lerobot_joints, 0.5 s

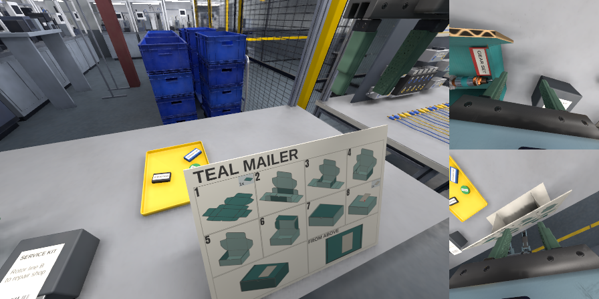R joints 158 38 -84 92 -59 115 -117, 451 -203 359, 0 0 -100, 1 -100 0, 55. L joints 113 100 -67 118 98 -101 36, 345 512 125, -1 0 -100, 28 -96 0, 67. Torso joints 324. Base. Head 0 41. Camera 224 0 432, 75 0 -66, 0 -100 0
{"right_j1.pos": 157.8, "right_j2.pos": 37.9, "right_j3.pos": -83.7, "right_j4.pos": 92.1, "right_j5.pos": -58.5, "right_j6.pos": 115.1, "right_j7.pos": -117.4, "right_grip.pos": 50, "left_j1.pos": 112.9, "left_j2.pos": 99.5, "left_j3.pos": -67.5, "left_j4.pos": 118.2, "left_j5.pos": 97.7, "left_j6.pos": -100.9, "left_j7.pos": 35.7, "left_grip.pos": 61, "t1.pos": 324.3, "forward.pos": 0.0, "left.pos": 0.0, "turn_left.pos": 0.0, "pan.pos": 0.0, "tilt.pos": 41.4}

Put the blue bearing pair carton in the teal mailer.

{"right_j1.pos": 157.7, "right_j2.pos": 38.1, "right_j3.pos": -83.7, "right_j4.pos": 92.3, "right_j5.pos": -58.6, "right_j6.pos": 114.9, "right_j7.pos": -117.3, "right_grip.pos": 50, "left_j1.pos": 116.4, "left_j2.pos": 79.7, "left_j3.pos": -68.9, "left_j4.pos": 118.8, "left_j5.pos": 96.5, "left_j6.pos": -103.7, "left_j7.pos": 42.9, "left_grip.pos": 61, "t1.pos": 325.5, "forward.pos": 0.0, "left.pos": 0.0, "turn_left.pos": 0.0, "pan.pos": 0.0, "tilt.pos": 41.4}
